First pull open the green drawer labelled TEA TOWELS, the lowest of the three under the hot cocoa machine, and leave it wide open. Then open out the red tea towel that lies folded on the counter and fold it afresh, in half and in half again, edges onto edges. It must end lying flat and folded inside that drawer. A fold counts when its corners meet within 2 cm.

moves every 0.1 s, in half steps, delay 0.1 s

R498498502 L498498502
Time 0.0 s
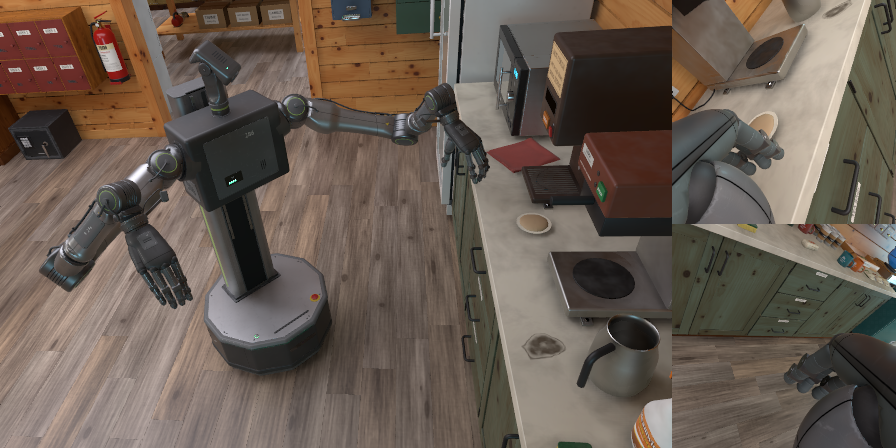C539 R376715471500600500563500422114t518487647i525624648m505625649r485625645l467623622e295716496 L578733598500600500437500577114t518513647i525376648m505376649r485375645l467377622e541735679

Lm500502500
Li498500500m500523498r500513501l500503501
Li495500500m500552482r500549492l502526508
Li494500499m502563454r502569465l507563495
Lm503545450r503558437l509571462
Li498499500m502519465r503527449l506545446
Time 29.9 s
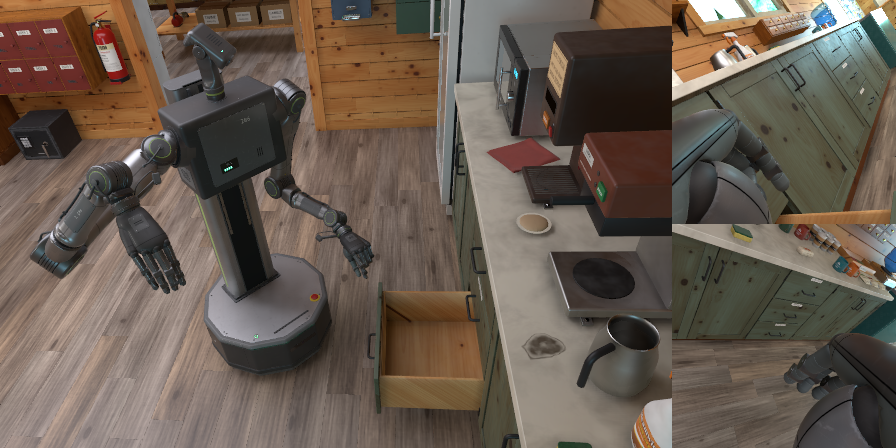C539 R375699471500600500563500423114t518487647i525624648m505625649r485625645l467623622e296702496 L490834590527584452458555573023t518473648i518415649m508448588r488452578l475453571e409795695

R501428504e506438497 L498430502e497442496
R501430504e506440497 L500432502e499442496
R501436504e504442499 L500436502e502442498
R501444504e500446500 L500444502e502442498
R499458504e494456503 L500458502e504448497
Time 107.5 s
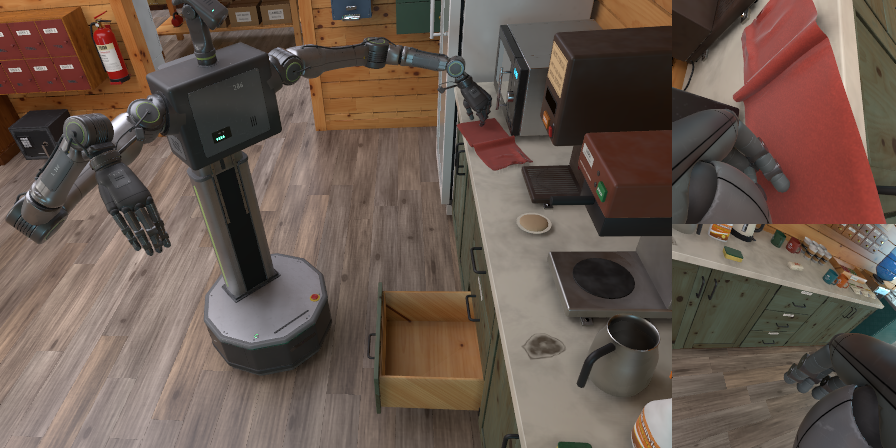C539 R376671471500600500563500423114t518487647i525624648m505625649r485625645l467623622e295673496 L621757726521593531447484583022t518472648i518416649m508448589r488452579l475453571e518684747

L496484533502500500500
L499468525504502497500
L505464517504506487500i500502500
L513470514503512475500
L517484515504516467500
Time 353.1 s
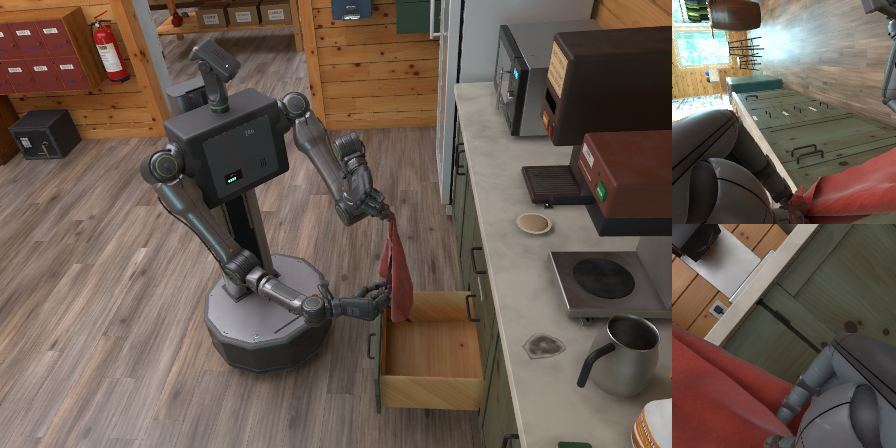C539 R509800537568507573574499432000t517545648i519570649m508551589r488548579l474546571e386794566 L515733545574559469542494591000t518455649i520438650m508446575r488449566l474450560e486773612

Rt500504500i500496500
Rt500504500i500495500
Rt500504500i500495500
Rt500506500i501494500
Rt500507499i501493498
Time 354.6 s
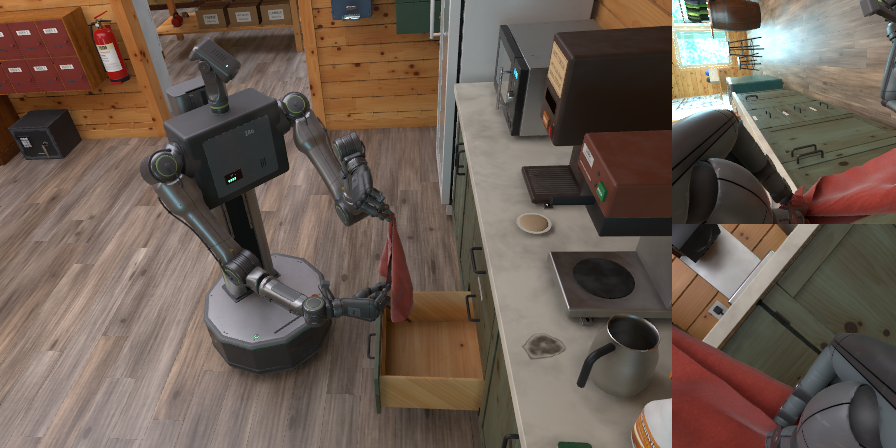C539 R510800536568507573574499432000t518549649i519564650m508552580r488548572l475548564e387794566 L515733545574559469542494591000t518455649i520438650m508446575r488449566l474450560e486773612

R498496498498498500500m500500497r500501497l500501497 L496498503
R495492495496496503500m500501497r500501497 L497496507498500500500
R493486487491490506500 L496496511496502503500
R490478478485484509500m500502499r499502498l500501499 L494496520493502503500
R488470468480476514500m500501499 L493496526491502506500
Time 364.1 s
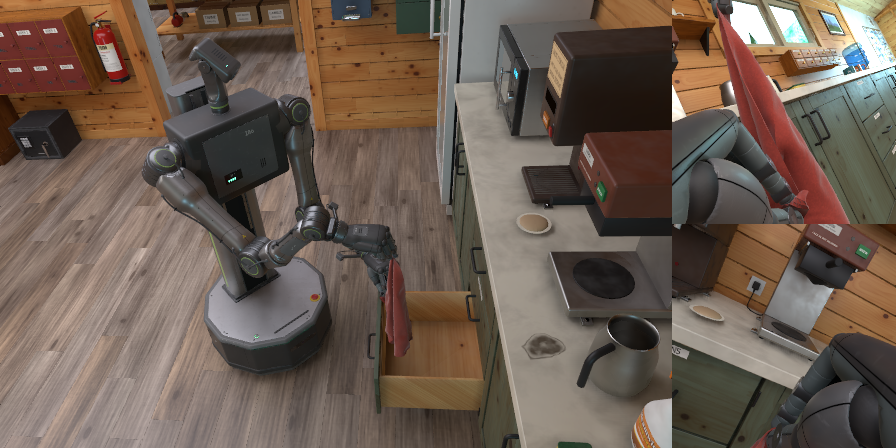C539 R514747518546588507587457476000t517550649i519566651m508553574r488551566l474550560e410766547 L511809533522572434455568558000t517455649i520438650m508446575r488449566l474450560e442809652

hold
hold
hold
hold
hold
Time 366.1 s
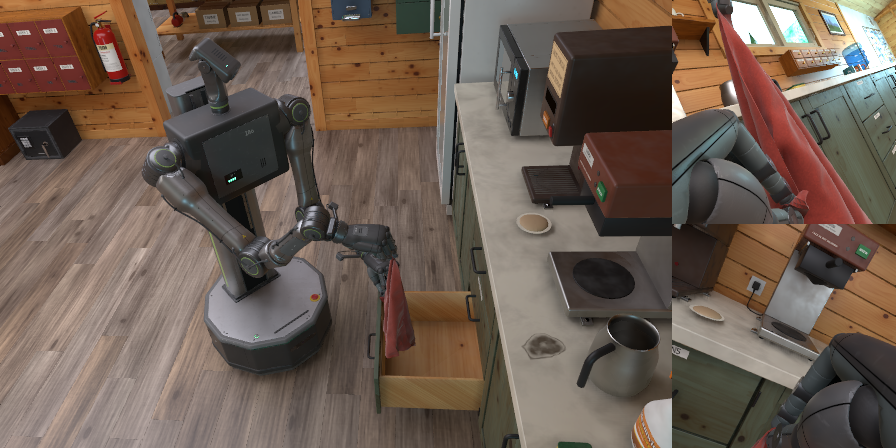C539 R514747518546588507587457476000t517550649i519566651m508553574r488551566l474550560e410766547 L511810533522572434455568558000t517455649i520438650m508446575r488449566l474450560e442809652

hold
hold
hold
hold
hold
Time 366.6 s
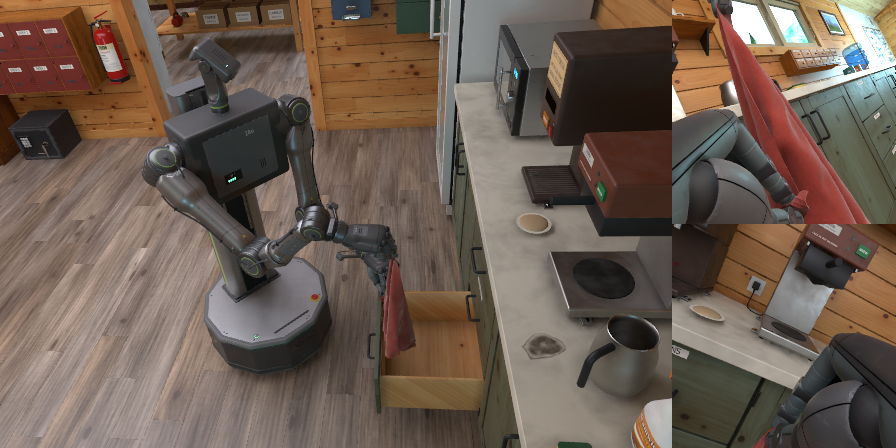C539 R514747518546588507587457476000t517550649i519566651m508553574r488551566l474550560e410766547 L511810533522572434455568558000t517455649i520438650m508446575r488449566l474450560e442809652

hold
hold
hold
hold
hold
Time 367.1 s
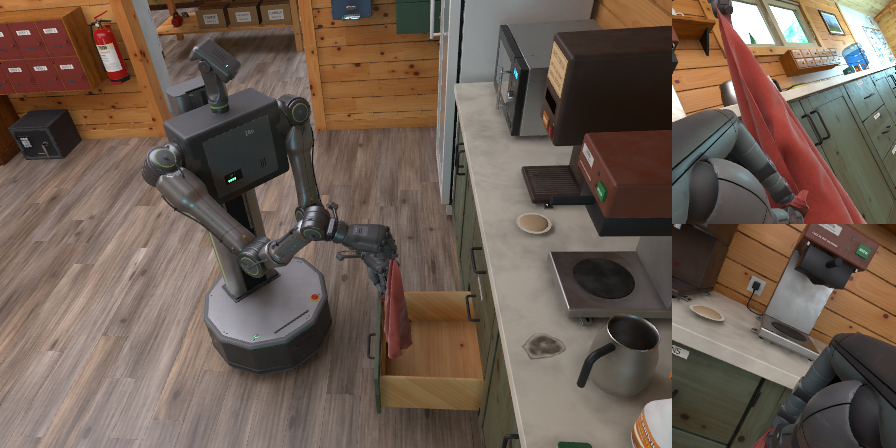C539 R514747518546588507587457476000t517550649i519566651m508553574r488551566l474550560e410766547 L511810533522572434455568558000t517455649i520438650m508446575r488449566l474450560e442809652

hold
hold
hold
hold
hold
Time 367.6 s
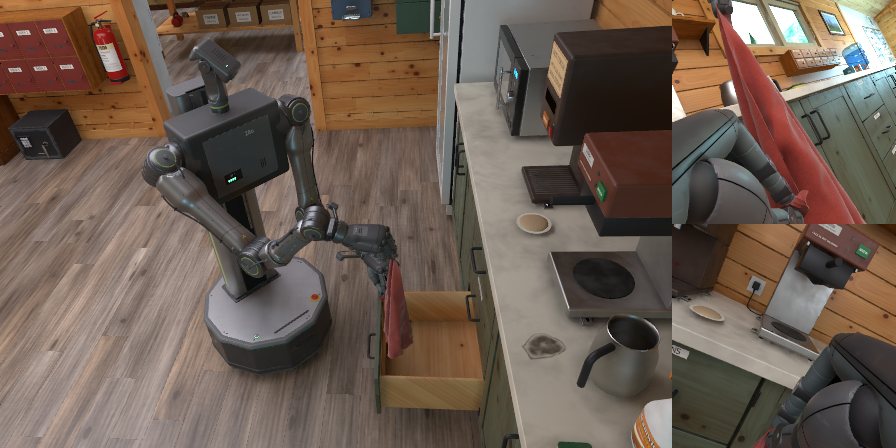C539 R514747518546588507587457476000t517550649i519566651m508553574r488551566l474550560e410766547 L511810533522572434455568558000t517455649i520438650m508446575r488449566l474450560e442809652

hold
hold
hold
Lt502488496i502512496m500501501r500501501l501501501
Lt501500498i500498499m500501506r500503504l500501502
Lt500513499i498484500m500501510r500502509l502504507
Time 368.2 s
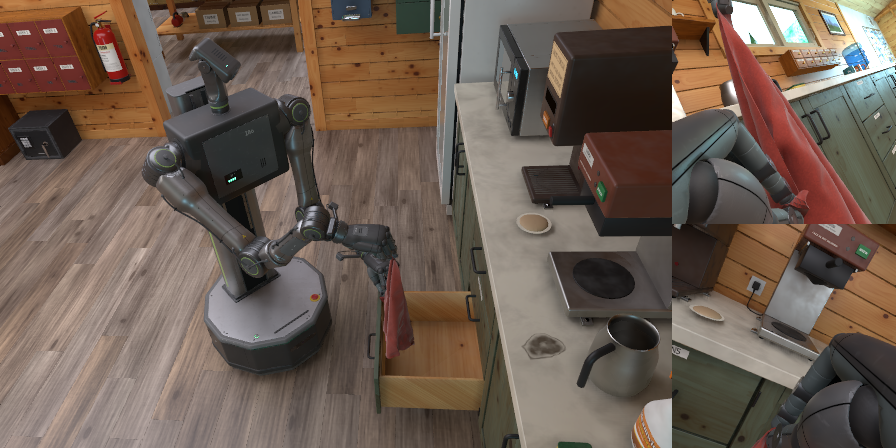C539 R514747518546588507587457476000t517550649i519566651m508553574r488551566l474550560e410766547 L511810533522572434455568558000t518455649i520437650m508447575r488449567l474451561e442809652

Lt500516500i498480501m499499509r500502510l501503509
Lt500515501i498482500
Lt500507500i499492499m500500503r500501503
Lt500502500i500498499r500500502l500500502
hold
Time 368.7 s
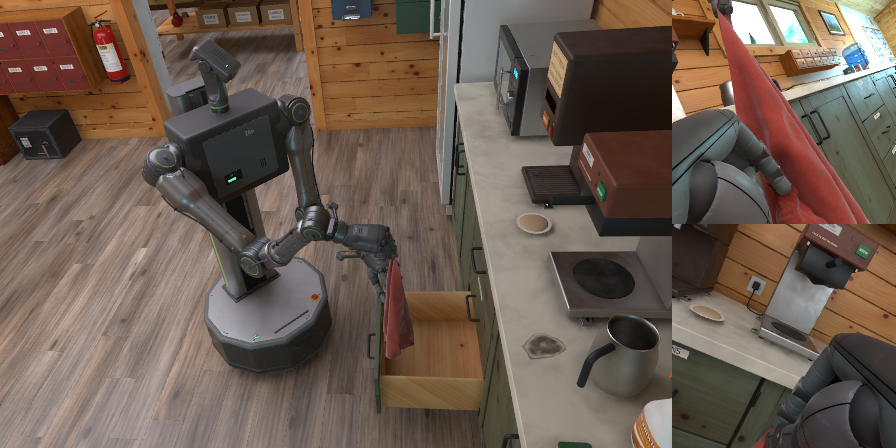C539 R514747518546588507587457476000t517550649i519566651m508553574r488551566l474550560e410766547 L511810533522572434455568558021t518471648i518417649m507447586r488452578l475454570e442809652

Lm500501501
hold
Lm500501501
hold
hold
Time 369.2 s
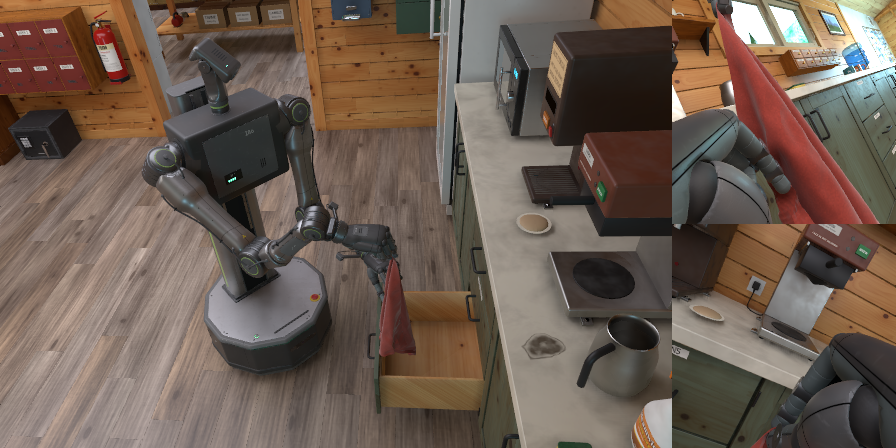C539 R514747518546588507587457476000t517550649i519566651m508553574r488551566l474550560e410766547 L511810533522572434455568558021t518472648i518417649m508448588r488452579l475454571e442809652

hold
L500494508498500502500
L502490520497498505500
L504486530496496509500
L504486534494494511500
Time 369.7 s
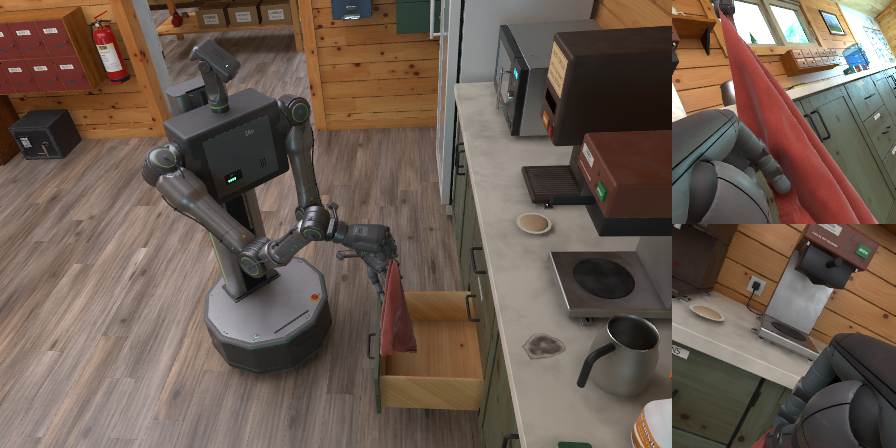C539 R514747518546588507587457476000t517550649i519566651m508553574r488551566l474550560e410766547 L511809534522572434454567558021t518472648i518417649m508448588r488452579l475454571e442809653

L504490532492492514500
L503494528493492516500
L503498524493492518500
L502498520493492518500
L501502518493490518500
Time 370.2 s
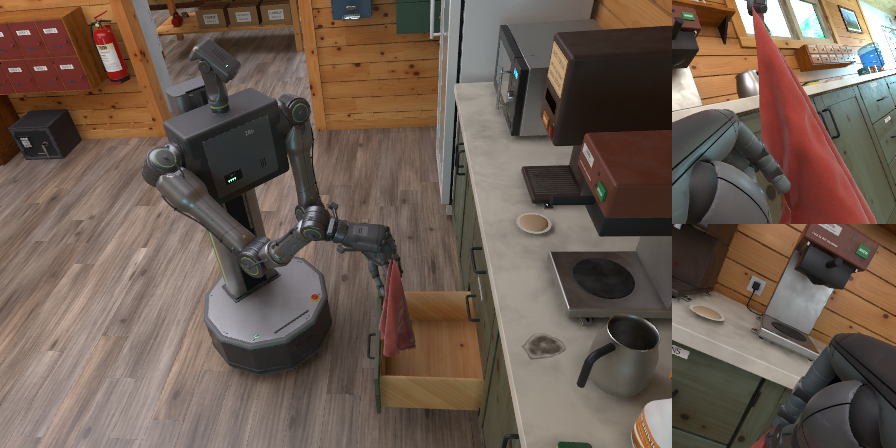C539 R514747518546588507587457476000t517550649i519566651m508553574r488551566l474550560e410766547 L512808540518570431445565552021t518472648i518417649m508448588r488452579l475454571e441810657

L501504516493490518500
L501504514493490518500
L501504514493490518500
L501504514494490520500
L501504516494490520500
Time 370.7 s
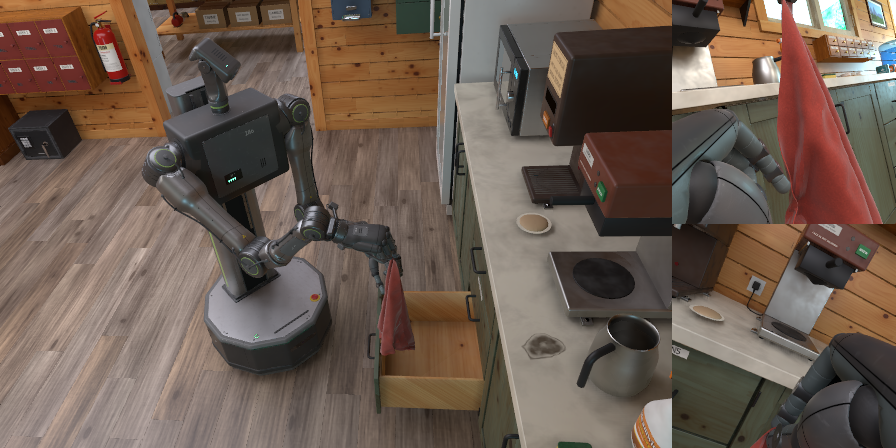C539 R514747518546588507587457476000t517550649i519566651m508553574r488551566l474550560e410766547 L512809543514569429434560545021t518472648i518417649m508448588r488452579l475454571e440811659

L501504516494490520500
L501504516493492518500
L501504516495492517500
L501504514495492517500
L500502510496492513500
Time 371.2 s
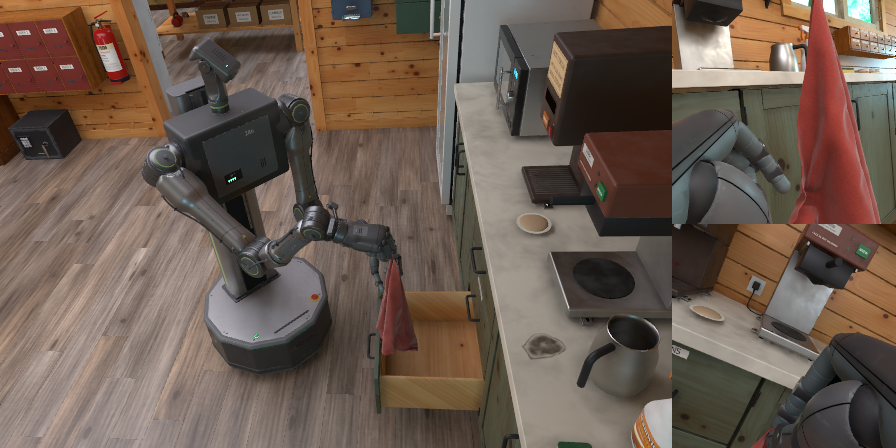C539 R514747518546588507587457476000t517550649i519566651m508553574r488551566l474550560e410766547 L513810546509567427424553539021t518472648i518417649m508448588r488452579l475454571e439811661

L499500506
L499498504499498504500
L498498502
hold
L498498500
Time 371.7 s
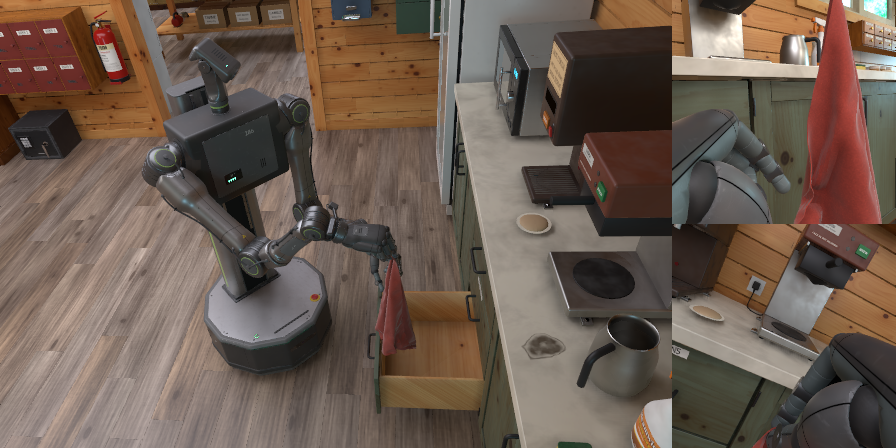C539 R514747518546588507587457476000t517550649i519566651m508553574r488551566l474550560e410766547 L513810547508567426421549536021t518472648i518417649m508448588r488452579l475454571e439811662

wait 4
Lt500499500
L500500500497498507500t500496500i500504500
L502502500495494515500t500496499i500504499r500500499l500499499
L506506497493490528500t500499500i500501500r499500500
L509508496491486536500t500499500i500501500r499500500
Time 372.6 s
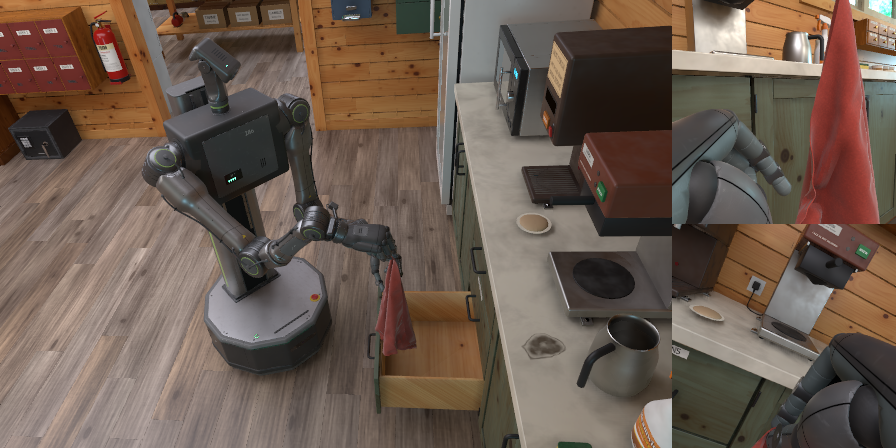C539 R514747518546588507587457476000t517550649i519566651m508553574r488551566l474550560e410766547 L513811546505566425417544533015t518468648i518421649m508448588r488452578l474453570e439811661

L511510496490486543500t500495499i500505499m500500499r500500499
L511512496490484545500t500499500i499501500m499500500r501500500l501500501
L511512496489484547500t500498500i500501500l501500500
L511512496488484545500t501495499i501505499m500500498r500500498l500500498
L509510496490486543500t500501500i500499500m500500501r499500500l500501500
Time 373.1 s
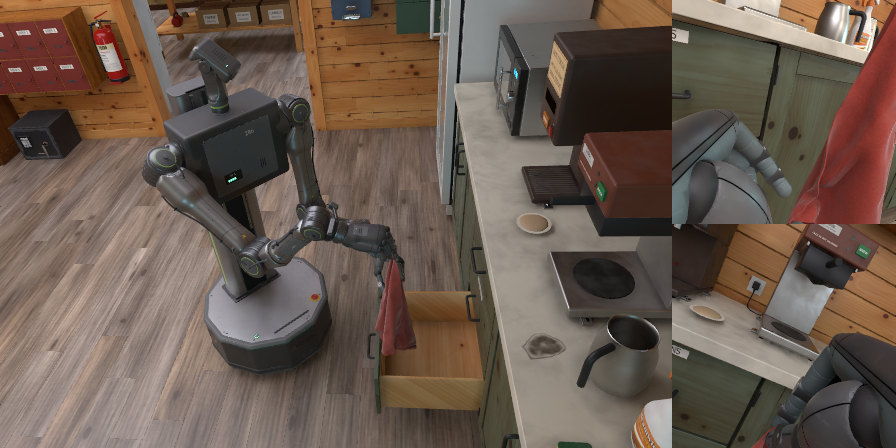C539 R514747518546588507587457476000t517550649i519566651m508553574r488551566l474550560e410766547 L515813545494560420404520522011t518465647i519423649m507448587r489452578l475453570e444811660

L507510495491486536500r500500501l500500501
L504514487495490527500i499497501
L500516478497494517500
L496518470
L494520467499498504500
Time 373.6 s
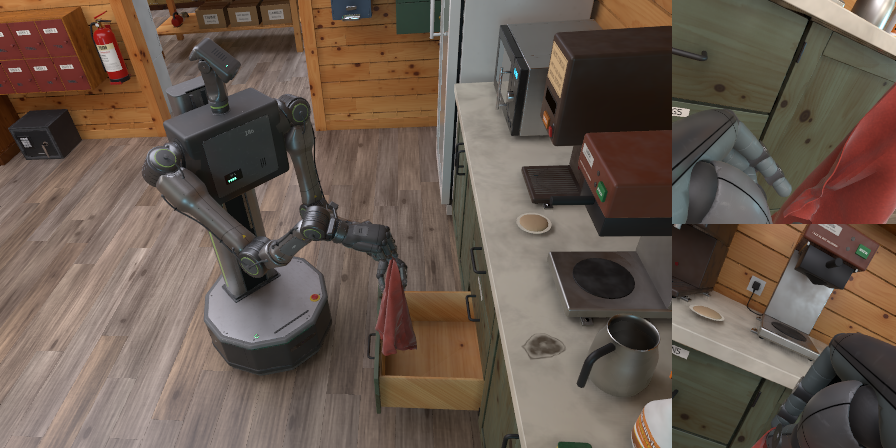C539 R514747518546588507587457476000t517550649i519566651m508553574r488551566l474550560e410766547 L516816542489555417401503515014t518467648i518421649m507448589r489452579l475453571e446810658

L494518469
L493518473
L494510481
hold
hold
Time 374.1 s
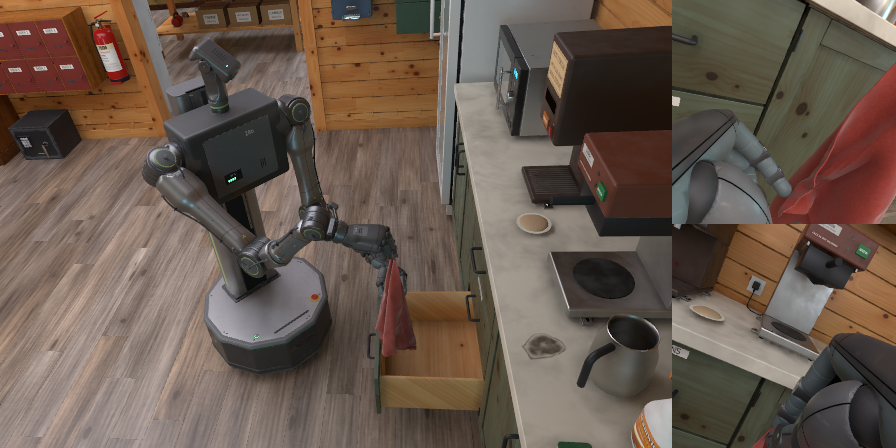C539 R514747518546588507587457476000t517550649i519566651m508553574r488551566l474550560e410766547 L515819537489554417401502515014t518467648i518421649m507448589r489452579l475453571e446809654

hold
hold
hold
L500498500
hold
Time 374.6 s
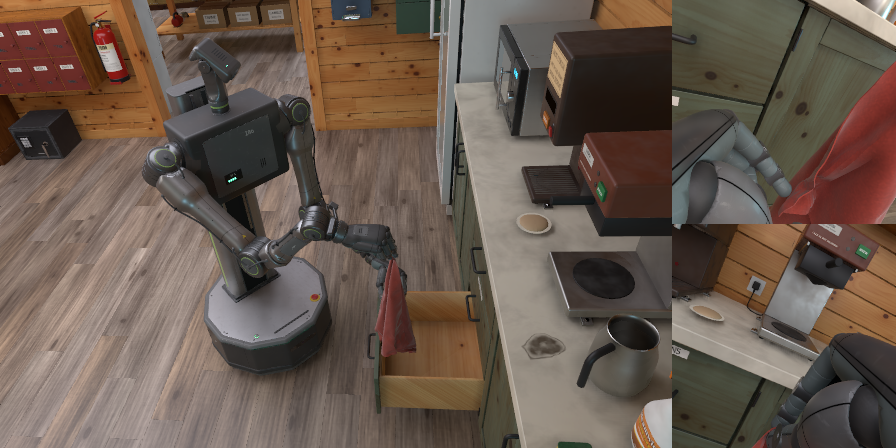C539 R514747518546588507587457476000t517550649i519566651m508553574r488551566l474550560e410766547 L515819537489554417401502515014t518467648i518421649m507448589r489452579l475453571e445809654

L500498502
L500498502
hold
hold
hold
